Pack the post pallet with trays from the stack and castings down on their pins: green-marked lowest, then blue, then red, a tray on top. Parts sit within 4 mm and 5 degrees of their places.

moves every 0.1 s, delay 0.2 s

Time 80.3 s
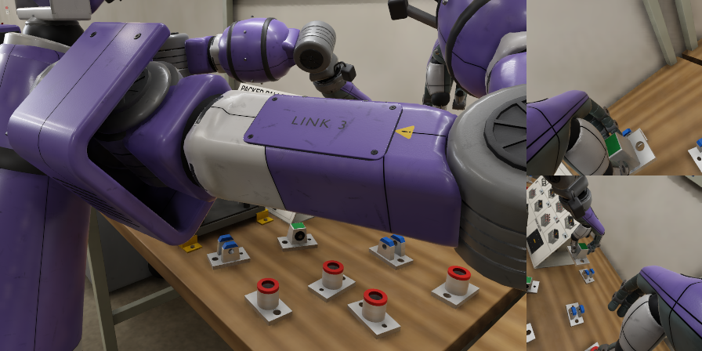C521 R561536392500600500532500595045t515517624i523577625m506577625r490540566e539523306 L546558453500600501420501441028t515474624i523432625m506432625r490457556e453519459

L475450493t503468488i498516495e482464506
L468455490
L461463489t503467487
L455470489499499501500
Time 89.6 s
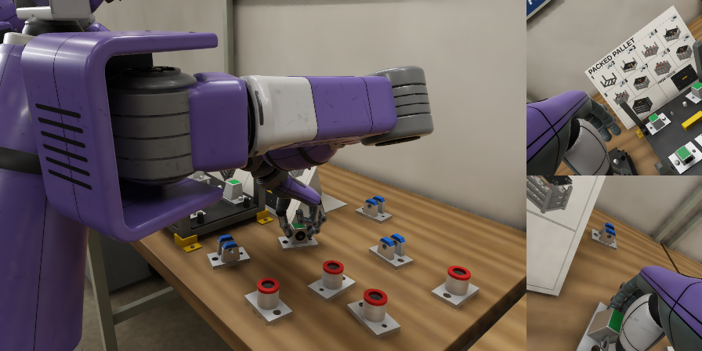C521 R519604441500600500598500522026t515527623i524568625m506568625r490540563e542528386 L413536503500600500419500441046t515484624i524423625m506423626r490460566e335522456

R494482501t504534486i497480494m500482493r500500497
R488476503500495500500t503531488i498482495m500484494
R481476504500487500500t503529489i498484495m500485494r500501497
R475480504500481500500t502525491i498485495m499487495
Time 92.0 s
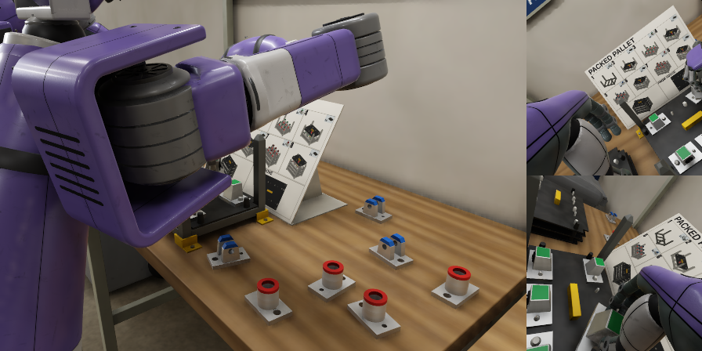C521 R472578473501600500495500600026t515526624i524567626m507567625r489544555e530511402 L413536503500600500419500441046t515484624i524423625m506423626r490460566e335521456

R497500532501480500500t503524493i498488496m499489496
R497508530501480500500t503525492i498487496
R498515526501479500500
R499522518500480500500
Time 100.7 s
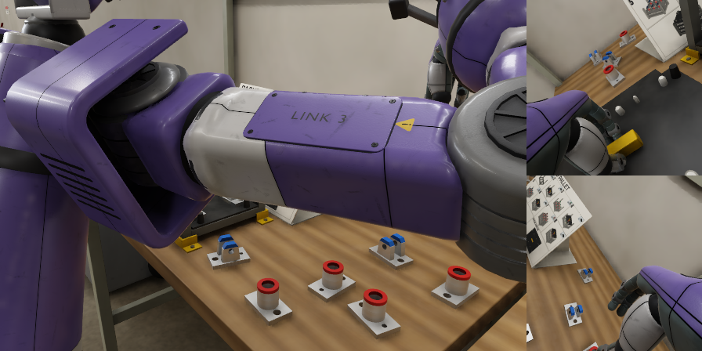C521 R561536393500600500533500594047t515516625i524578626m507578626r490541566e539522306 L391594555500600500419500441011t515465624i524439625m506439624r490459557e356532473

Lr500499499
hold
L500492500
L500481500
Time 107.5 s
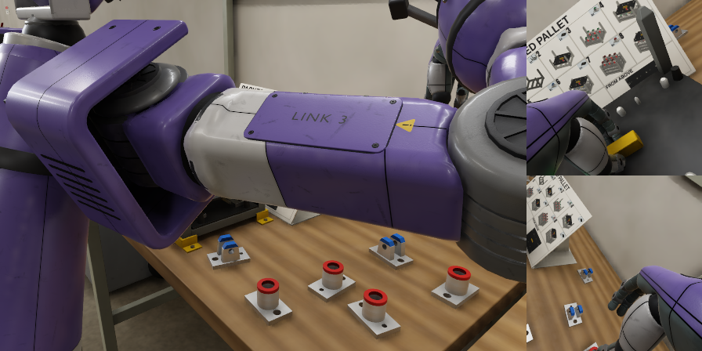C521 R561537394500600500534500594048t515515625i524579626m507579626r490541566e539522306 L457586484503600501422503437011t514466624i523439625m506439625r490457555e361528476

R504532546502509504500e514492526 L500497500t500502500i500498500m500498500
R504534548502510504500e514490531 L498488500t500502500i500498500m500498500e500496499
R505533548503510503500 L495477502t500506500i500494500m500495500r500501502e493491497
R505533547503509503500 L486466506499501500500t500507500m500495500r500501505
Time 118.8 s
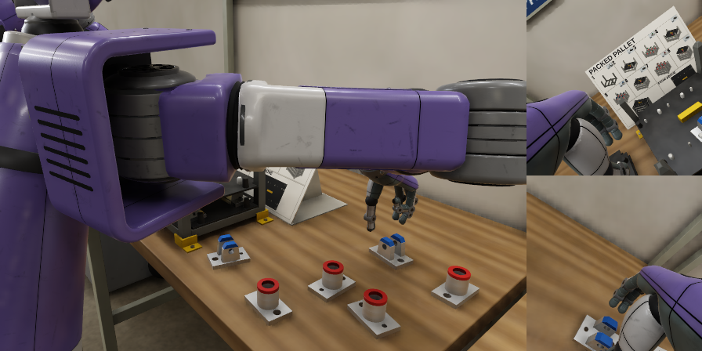C521 R562592429499600501587500549059t515510624i524583625m506584625r490540566e551525344 L412536503500600499419500441030t515476624i523431625m506430625r490460566e335521456

hold
hold
hold
R499511500500501499500
R499521500
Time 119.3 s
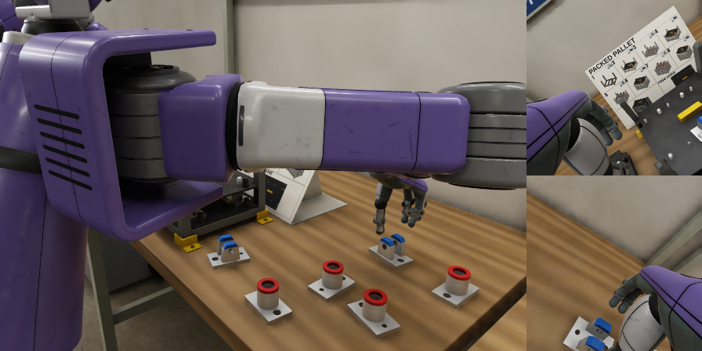C521 R564593428499600500587500549059t515510624i524583625m506584625r490540566e551526343 L412536503500600499419500441030t515476624i523431625m506430625r490460566e335521456

R500526500
R501523500
R500517500
R500511500
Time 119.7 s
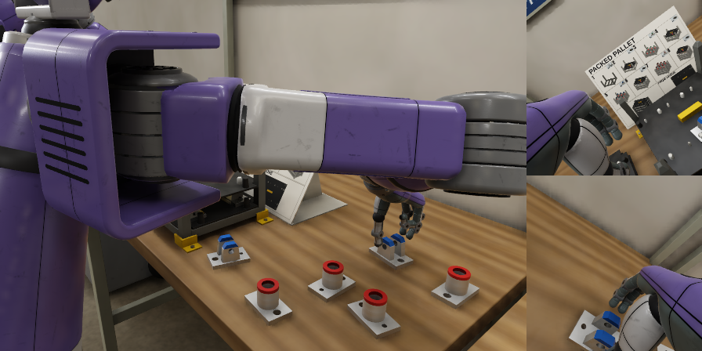C521 R564601428500600500588500548059t515510624i524583625m506584625r490540566e551529344 L412536503500600499419500441030t515476624i523431625m506430625r490460566e335521456

hold
R499502500
hold
hold
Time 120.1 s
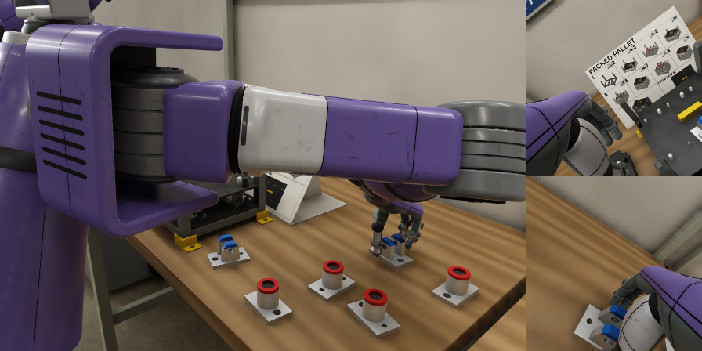C521 R564605429500600500588500548059t515510624i524583625m506584625r490540566e551531345 L412536503500600499419500441030t515476624i523431625m506430625r490460566e335521456

Rt500503500i500497500m500497500
Rt500509500i500491500m500492500
Rt500512500i500488500m500488500
Rt500511500i500488500m500488500
Rt500510500i500495500m500495500
Rt500499500i500499500m500499500
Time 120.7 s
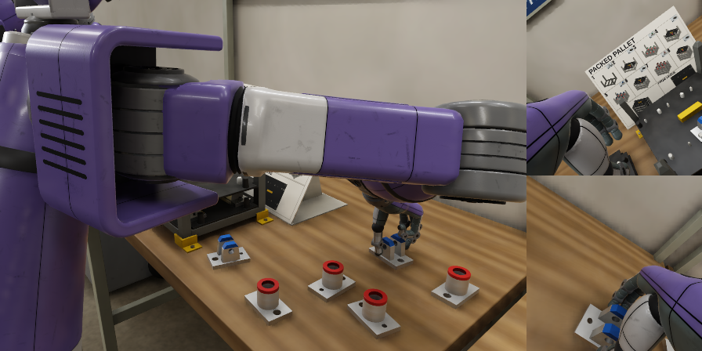C521 R564605428500600500588500548044t515517624i524576625m506577625r490540566e551531345 L412536503500600499419500441030t515476624i523431625m506430625r490460566e335521456

Rt501514497i499493499m500494498r500500498
Rt503529491i498485496m499486495r500500497
Rt504539485i498480494m499481492
Rr500500497
R500498500t504539484i498478493m499479492r500500497
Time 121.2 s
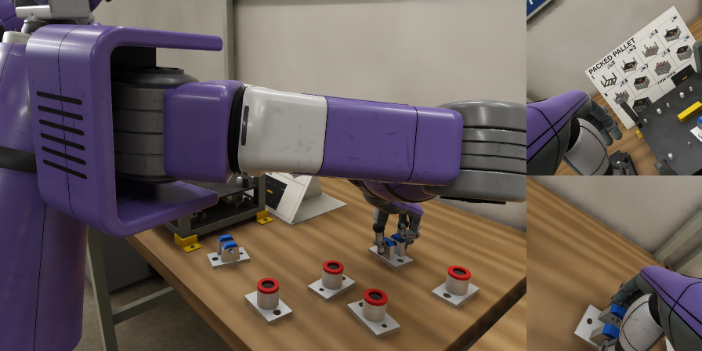C521 R564605428500600500588500548034t515522624i524571626m506571625r490541564e551531345 L412536503500600499419500441030t515476624i523431625m506430625r490460566e335521456

R499490500
R497480501r500500497e501489499
R490469503499496500500t503537486i497479494m500480493
R482463505499492500500t503535487i498480494m500481493r500501497
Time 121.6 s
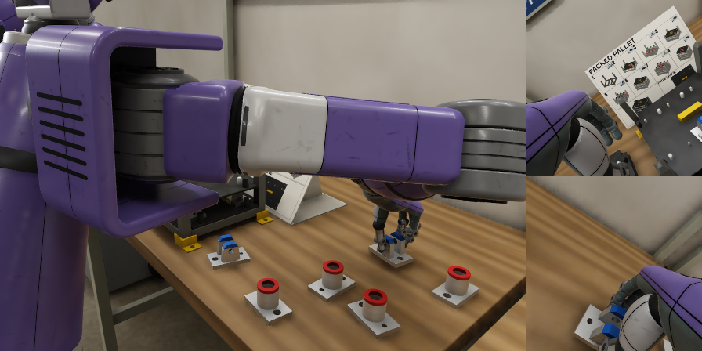C521 R564603428500600500588500548034t515522624i524571625m505571625r490541561e551530345 L412536503500600499419500441030t515476624i523431625m506430625r490460566e335521456

R473462507500489500500t503534488i498481495m500482494r500501497
R467466509500488500500t502531489i498482495m500484494
R464469510500487500500t502530490i498483495r500501498
R462469511500487500500t502528492i498484496m500485495e500486508
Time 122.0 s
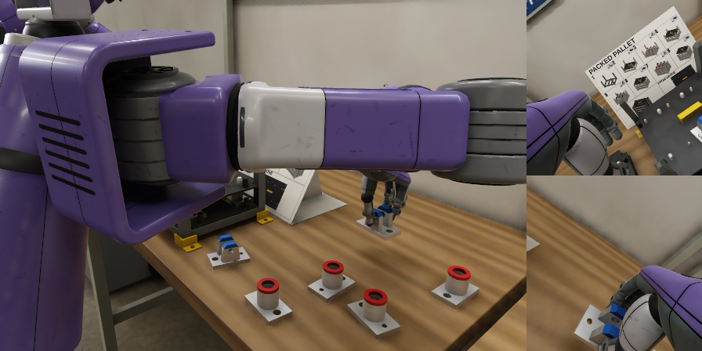C521 R555588431501600500581499558034t515522624i524571625m506571626r490541557e552525344 L412536502500600499419500441030t515476624i523431625m506430625r490460566e335522456

R463471510500488500500t502527492r500502499e500485509
R467474508499489500500i498485496
R473479507499491501500m499486495
R481485505500494501500
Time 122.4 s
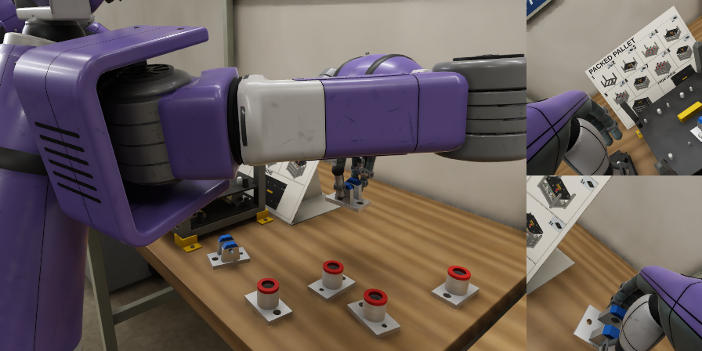C521 R540576435501600500570499572034t515521624i524570625m507571625r490543556e551520346 L412536503500600499419500441030t515476624i523431625m506430625r490460566e335522456

R489492503t503530491i498485496m499485495
R497497501500499500500t503531490i498484496
hold
hold
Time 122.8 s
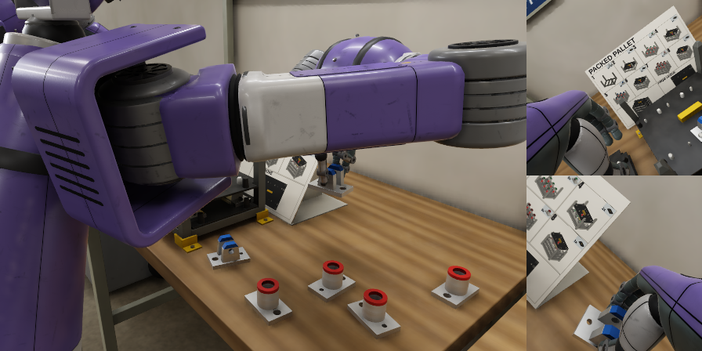C521 R533571437501600500564500576034t515521624i523570625m506571626r490544555e551517350 L412536503500600499419500441030t515476624i523431625m506430625r490460566e335522456

hold
B500502499
B500504497
B500507494
B501509492
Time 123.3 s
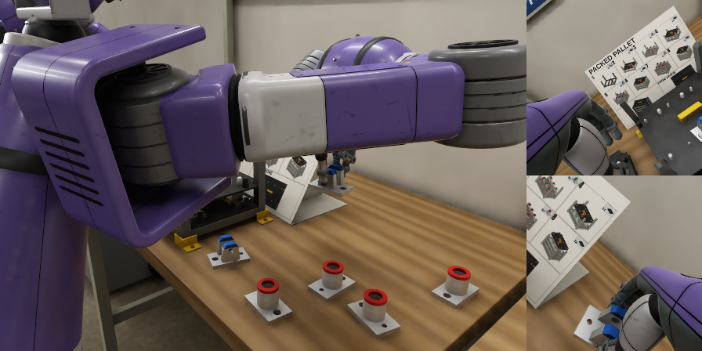C521 R533571436501600500564500577034t515522624i523570626m506571626r490544555e551517350 L412536503500600499419500441030t515476624i523431625m506430625r490460566e335522456

B501512489
B501515487
B501518484
B502520483
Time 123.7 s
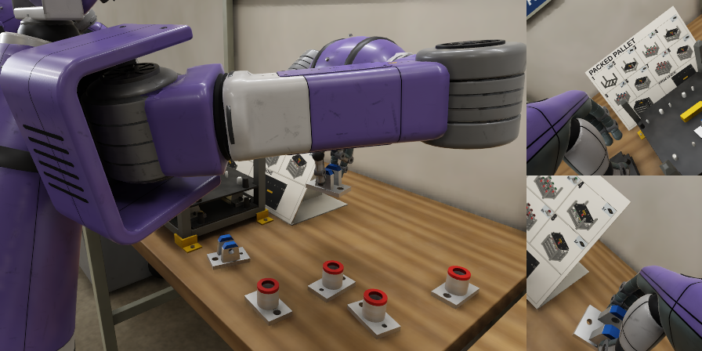C521 R532571436501600500566500575034t515522624i523570626m506571626r490544555e548517349 L413536506500600499418500443030t515476624i523431625m506430625r490460566e335522460

B502523480
B502525478
B502527476
B502529475
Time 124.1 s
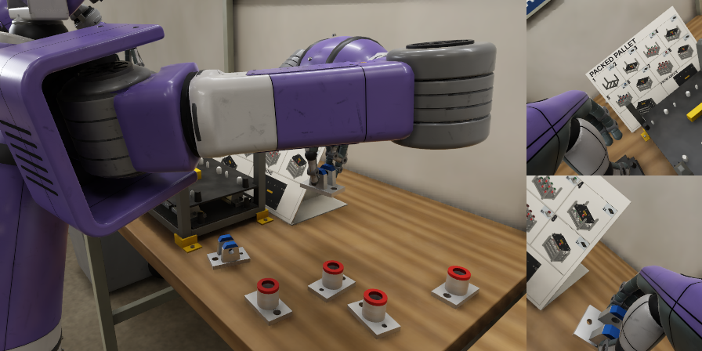C521 R529571437501600500570500571034t515522624i523570626m506571626r490544555e541517349 L414536512500600499415500447030t515476624i523431625m506430625r490460566e333522470

B503531473
B503533471
B503534470
B503536469
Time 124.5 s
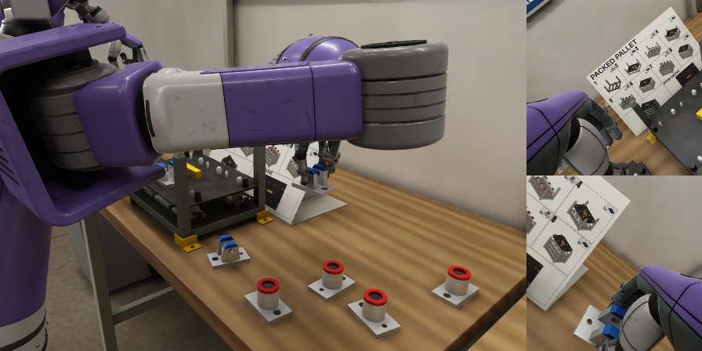C521 R525571437501600500575500566034t515522624i523570626m506571626r490544555e530517348 L415536521500600499411500454030t515476624i523431625m506430625r490460566e332522485

B504538466
B504540465
B504540465
B503541465
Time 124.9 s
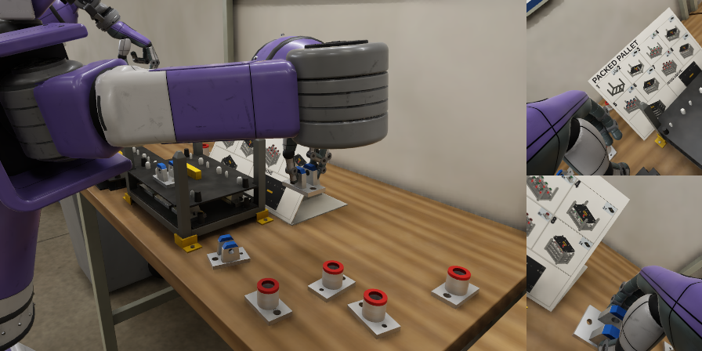C521 R519571438501600500581500558034t515522624i523570626m506571626r490544555e517517349 L418536531500600499407500463030t515476624i523431625m506430625r490460566e332522503

B503540465
B504542463
B504542463
B504543463
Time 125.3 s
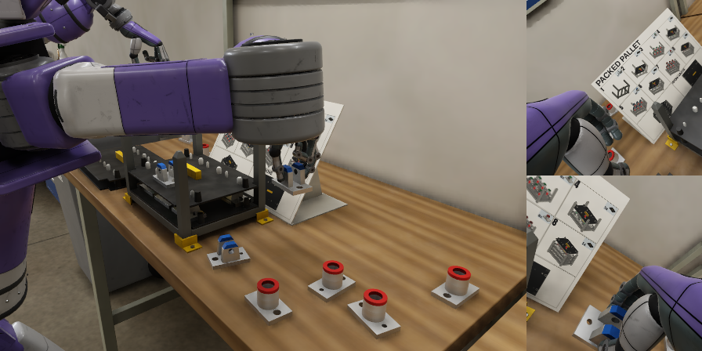C521 R514571439501600500587500550034t515522624i523570626m506571626r490544555e503517351 L423536543500600499404500472030t515476624i523431625m506430625r490460566e334522523

Rt503530491 B504543463
B504542464
B504540464
B504540464
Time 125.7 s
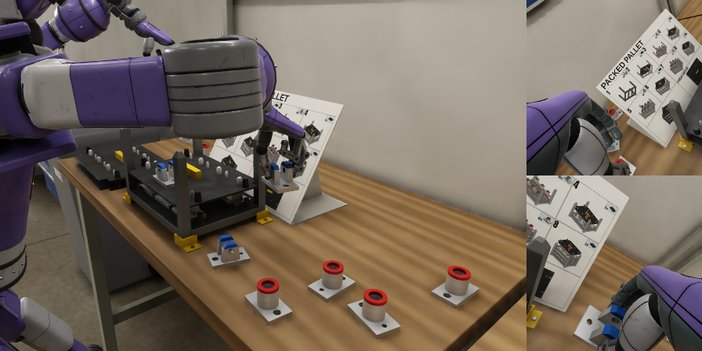C521 R508571442501600500591500540034t515521624i523570626m506571626r490544555e487517355 L428536555500600499402500482030t515476624i523431625m506430625r490460566e338522544

B504539466
B503538467
B503537468
B503536469
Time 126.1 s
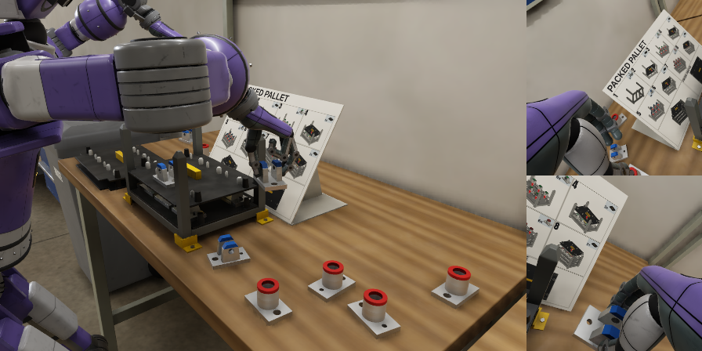C521 R503571445500600500595500531034t515521624i523570626m506571626r490544555e474517360 L435536565500600499400500493030t515476624i523431625m506430625r490460566e345522564

B503534471
B503532471
B503529474
B502528476
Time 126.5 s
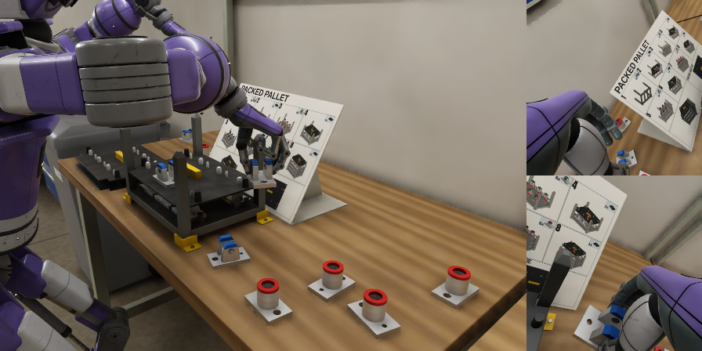C521 R499571447500600500597500522034t515521624i523570626m506571626r490544555e462517366 L442536573500600499400500502030t515476624i523431625m506430625r490460566e352522580

B502527477
B502524478
B502521481
B501519484
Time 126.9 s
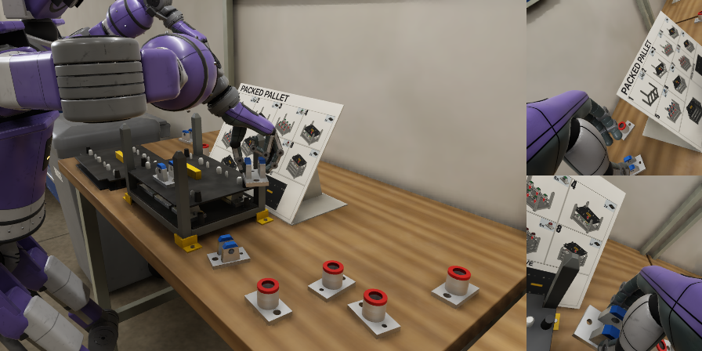C521 R496571450500600500599500515034t515521624i523570626m506571626r490544555e453517372 L448536579500600499400500509030t515476624i523431625m506430625r490460566e358522593

B501517486
B501514488
B501511490
B501508493
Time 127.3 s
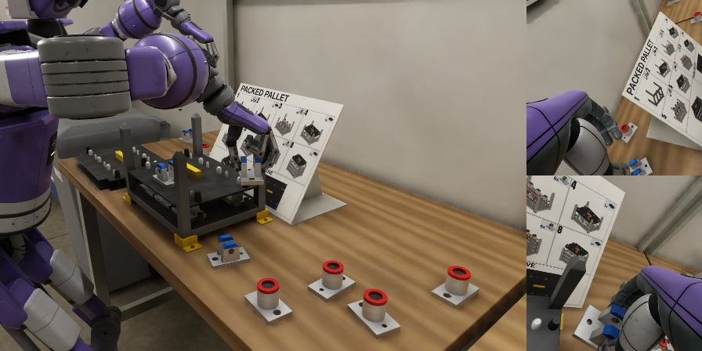C521 R494571451500600500599500511034t515521624i523570626m506571626r490544555e447517376 L452536583500600499401500513030t515476624i523431625m506430625r490460566e364522602

B500505495
hold
hold
hold
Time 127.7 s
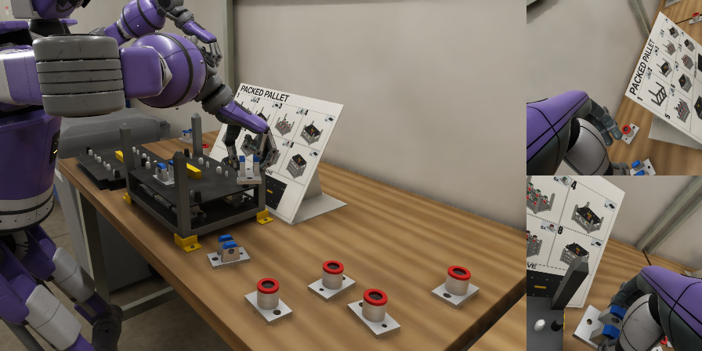C521 R493571452500600499600500509034t515521624i523570626m506571626r490544555e444517378 L454536584500600499401500515030t515476624i523431625m506430625r490460566e366522605

hold
hold
hold
hold
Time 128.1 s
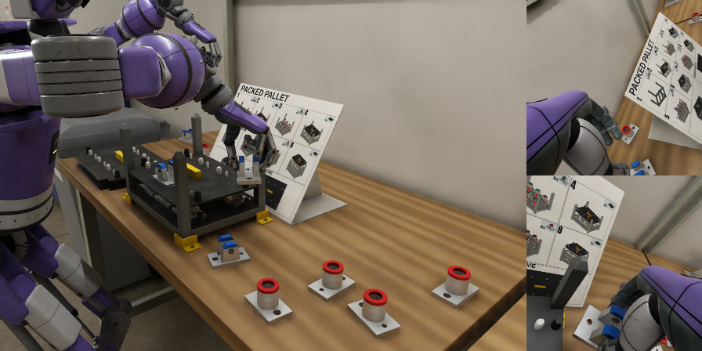C521 R493571452500600500600500509034t515521624i523570626m506571626r490544555e444517378 L454536584500600499401500515030t515476624i523431625m506430625r490460566e366522605

hold
R487500508500495500500
R474500518500490500500
R465500525500487500500
R462500530500485500500
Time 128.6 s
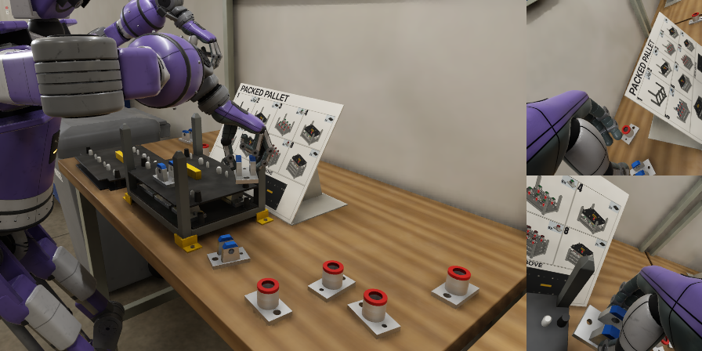C521 R490571454500600500599500513034t515521624i523570626m506571626r490544555e444517378 L454536584500600499401500515030t515476624i523431625m506430625r490460566e366522605

R464501536500484500500e515496518
R470501540500485500500e520495524
R478501545500485501500e524496532
R485501548501484501500e523496536
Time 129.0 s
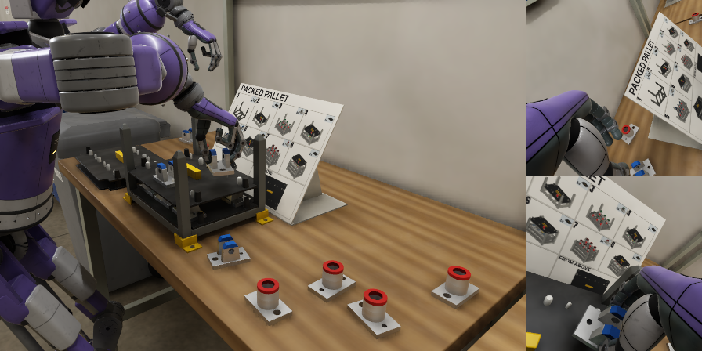C521 R475572467501600499594499534034t515521624i523570626m506570626r490544555e448516382 L454536584500600499401500515030t515476624i523431625m506430625r490460566e366522605

R492503546501485501500
R496503543501486500500
R498507533500489500500
R499508523500492500500
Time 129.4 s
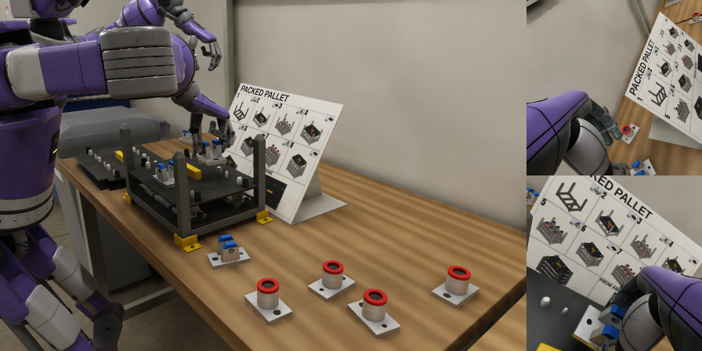C521 R469572486500600500585500553034t515521624i523570626m506570626r490544555e457515396 L454536584500600499401500515030t515476624i523431625m506430625r490460566e366521605

R500506511501496500500
hold
hold
hold
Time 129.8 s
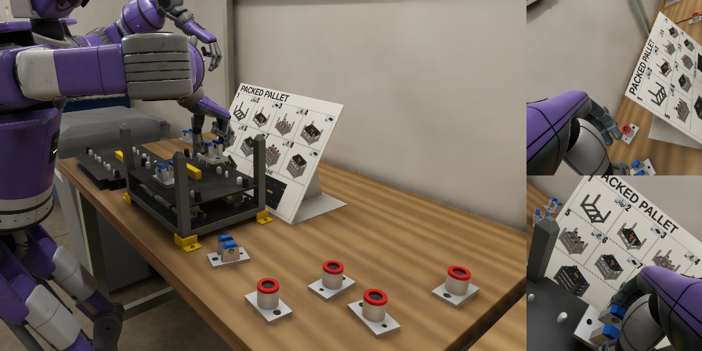C521 R469575495500600500579500561034t515521624i523570626m506570626r490544555e461517405 L454536584500600499401500515030t515476624i523431625m506430625r490460566e366522605

R500505500
R501511500500499499500
R501513500e501506501
R500512499e501504501
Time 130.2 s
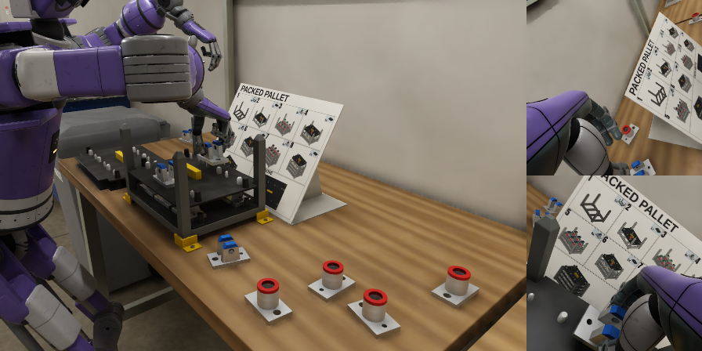C521 R469577495500600501579499561034t515521624i523570626m506570626r490544555e461518404 L454536584500600499401500515030t515476624i523431625m506430625r490460566e366521605

R500511500
R500510500
R500506500t502529491i499485496m499485494
hold
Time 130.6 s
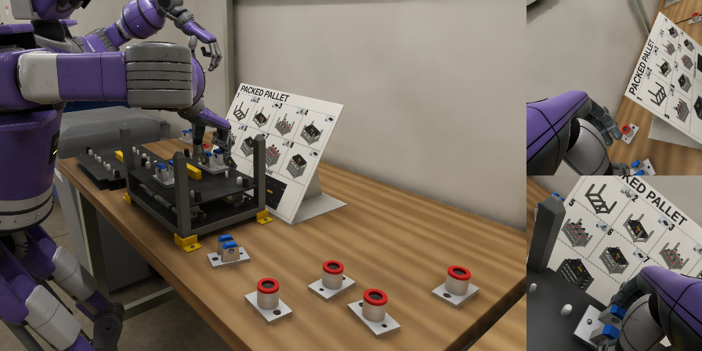C521 R469582494501600500578499562034t515521624i523570626m506570626r490544555e462521405 L454536584500600499401500515030t515476624i523431625m506430625r490460566e366522605

hold
Rt502523494i499489497m500489496 L506517503t500504500i500496500m500496500
R500500500t500508499i500496499m500496499 L512533507t500509500i500490500m500491500
R500499500t500499500i500501500m500501500 L516546509t500513500i500486500m500487500
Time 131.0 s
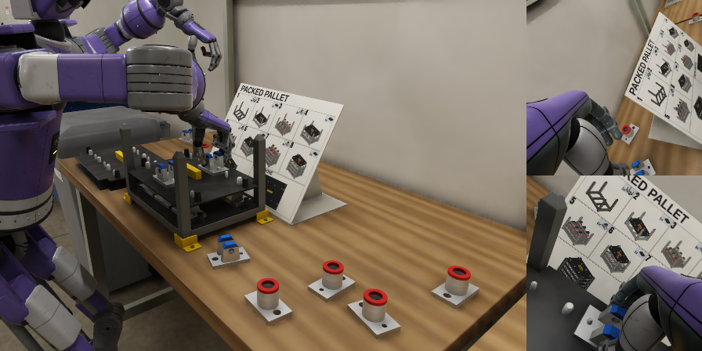C521 R469583494501600501578499562034t515521624i524570626m506570625r490544555e462522405 L454536584500600499401500515030t515476624i523431625m506430625r490460566e366522605

R500497500t500499500i500501500m500501500 L518550510
R500489499t500499500i500502500m500502500 L519553511
R501478497t500498500i500502500m500502500 L519552511
R501466491500501500500t500495500i500505500m500505500r500499502 L519553510
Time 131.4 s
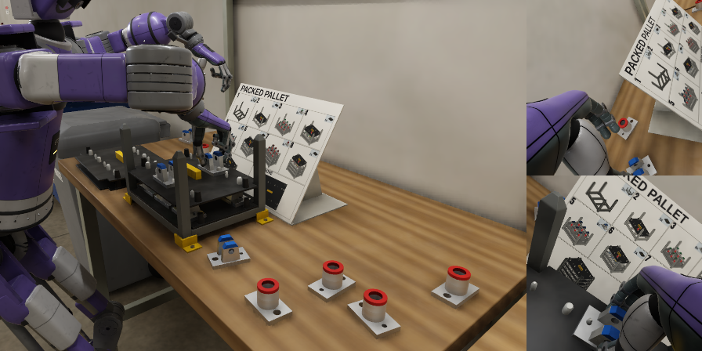C521 R469582494501600500579499562038t515519625i524572626m506572626r490544555e462521405 L461556588499600499401499515056t515488624i523417625m506418625r490460566e366524605

R502459482500502501500t500492500i500509500m500509500r500498505e488475480 L519553510501499499500
R504460470500503501500t500494500m500507500r500497506e480474469 L518550510
R505465460500504500500i500504500r500498507e474481460 L517548510
R506473454499503500500r500499505 L514538508
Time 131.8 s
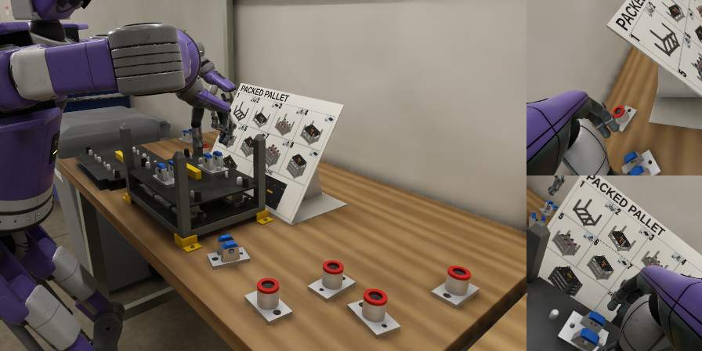C521 R470568489501600501580499560051t515513625i524579626m506579626r490542559e459514400 L468578592499600500401499514058t515489624i523417625m506417625r490460566e370525606

R506478450499503501500r500500504 L510532505
R506479450500503501500r500500502 L506514503
R506482448500504501500t500501500
R506484448499503500500
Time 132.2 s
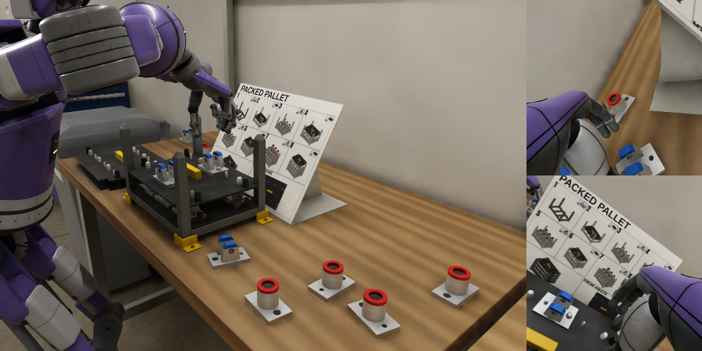C521 R472557470501600501582499557055t515511625i524581626m506581626r490540565e447510382 L474592595499600500401500514058t515490624i523417625m506417625r490460566e377527606

R507484448499503500500 L500500500
R507485447499503501500
R507485448499504501500
R507485449499504500500
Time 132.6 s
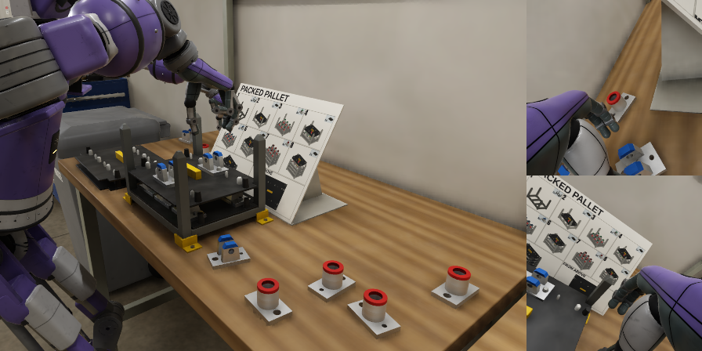C521 R475550448500600500585500553054t515512625i524581626m506581626r490540566e430514367 L474593595500600500401500514058t515490624i523417625m506417625r490460566e378528606

R507485449500503500500
R507485447500503501500
R507486449499503501500
R507486450499503500500
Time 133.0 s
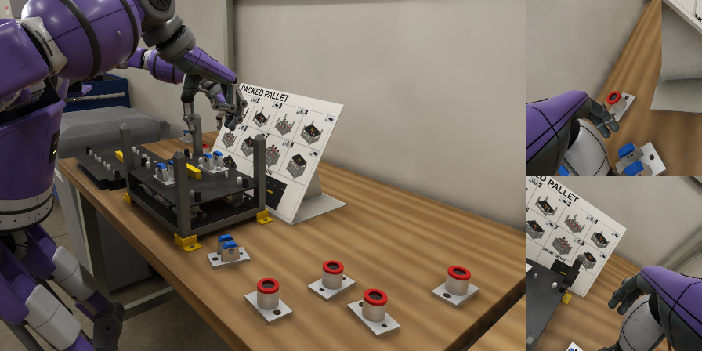C521 R478544427500600501587500549054t515512625i524581626m506581626r490540566e415519359 L474593595500600500401500514058t515490624i523417625m506417625r490460566e378528606

R506487454499503500500
R504489463500503500500
R503492473
R502496486499501500500
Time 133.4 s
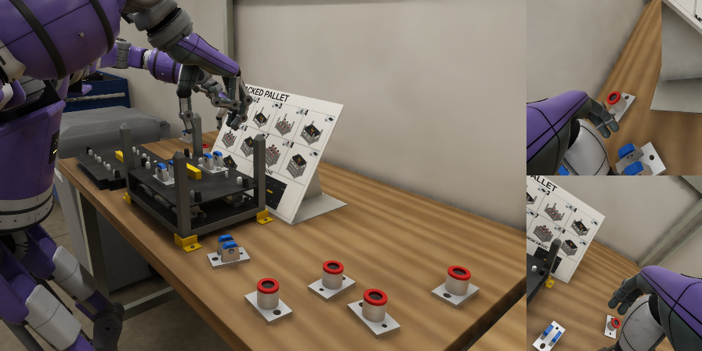C521 R480538407499600500589501545054t515512625i524581626m506581626r490540566e406522356 L474593595500600500401500514058t515490624i523417625m506417625r490460566e378528606

R501499494
hold
hold
L500512500
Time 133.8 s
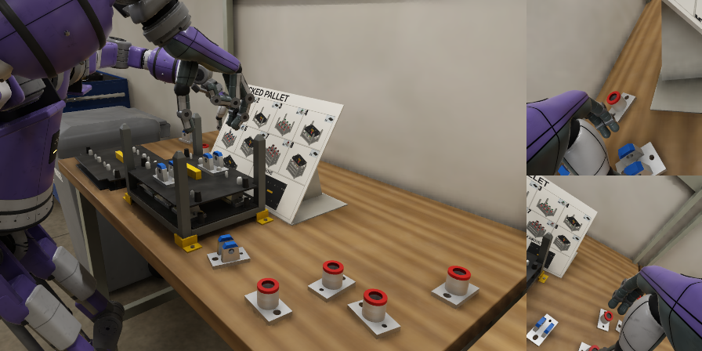C521 R481536401499600500590501544054t515512625i524581626m506581626r490540566e404522355 L474593595500600500401500514058t515490624i523417625m506417625r490460566e378528606

L501523500500501500500
L500527500
L500523500
L500518500
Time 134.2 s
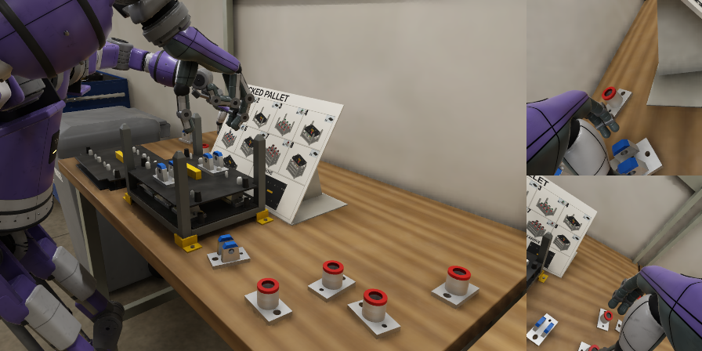C521 R481536401499600499590501544054t515512625i524581626m506581626r490540566e404522355 L474598595500600500401500515058t515490624i523417625m506417625r490460566e379529605

L500511500
L500505500
hold
hold
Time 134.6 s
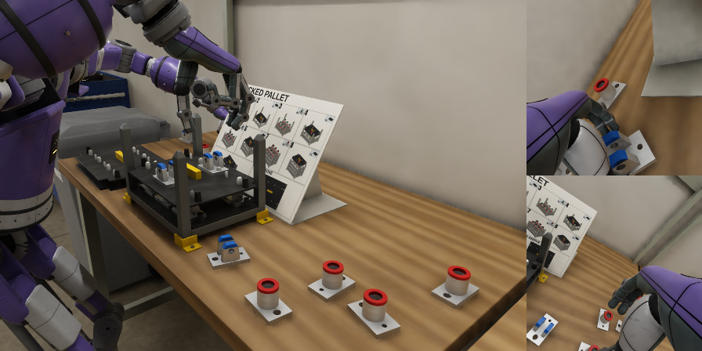C521 R481536401500600499590501544054t515512625i524581626m506581626r490540566e404522355 L474605595500600500401500515058t515490624i523417625m506417625r490460566e381530605

hold
Lt500493500i500506500m500505500
Lt500488500i500512500m500511500
Lt500487500i500512500m500512500
Lt500489500i500511500m500512500
Lt500498500i500500499m500500499
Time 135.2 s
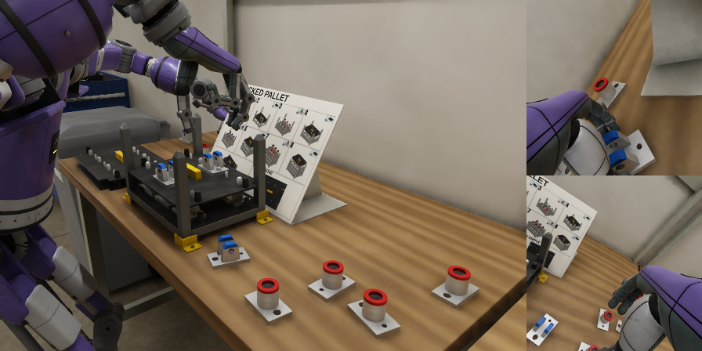C521 R481536401500600499590501544054t515512625i524581626m506581626r490540566e404522355 L474605595500600500401500515048t515484624i523422625m506421625r490460566e381530605

Lt501483496i499506498m500506497r500500498
Lt503468489i498513496m499512494r500500497
Lt504463486i498518496m499517494
Lt504465487r500500497
Lt504464485i498522494m499520493r500500497
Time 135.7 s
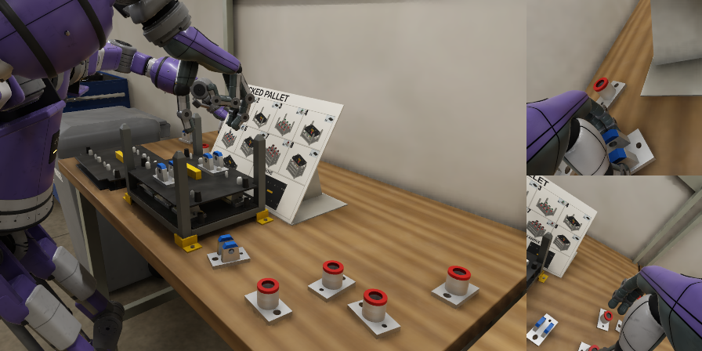C521 R481536401499600499590501544054t515512625i524581626m506581626r490540566e404522355 L474605595500600500401500515035t515477624i523427625m506427624r490460564e381530605

L500493500
L500480500r500500497
L500465500500498500500
L500453499500495500500
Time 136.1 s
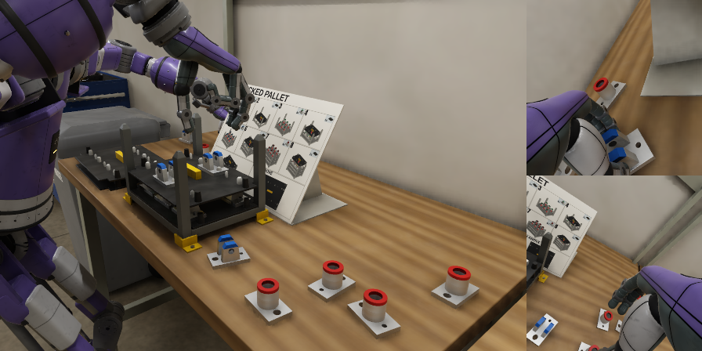C521 R481536401499600499590501544054t515512625i524581626m506581626r490540566e404522355 L474604595500600500401500515034t515476624i523428625m505428624r490460561e381530605

L499445498500494500500t503463485i499521494r500499498
L499444496500494500500
L499442494500493500500
L498443492500493500500r500499499
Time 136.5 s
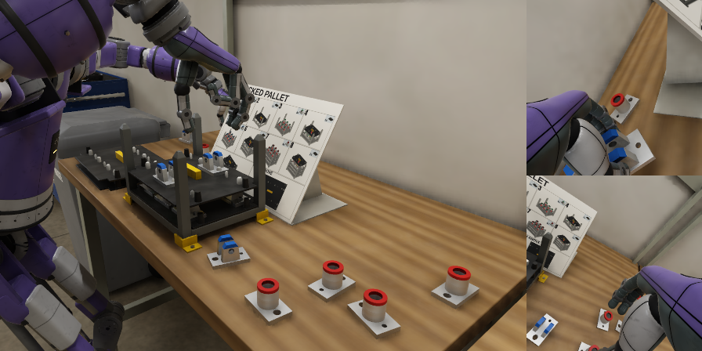C521 R481536401500600499590501544054t515512625i524581626m506581626r490540566e404522355 L474587595500600500400500510034t515477624i523428625m505428624r490459558e377527606

L497444489500493500500
L496446485500493500500
L494449478500493500500m500519493r500499499
L491454470500494501500e510490500
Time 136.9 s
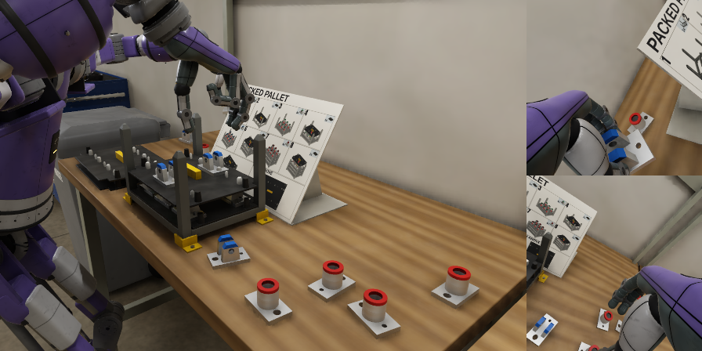C521 R481536401499600499590501544054t515512625i524581626m506581626r490540566e404522355 L473563592501600500400501500033t515477624i523428625m505428625r490458557e375524606

L489462461500494501500e513488500
L487472453500493500500e515488499
L486486449500493501500
R500499500 L485493446499494501500
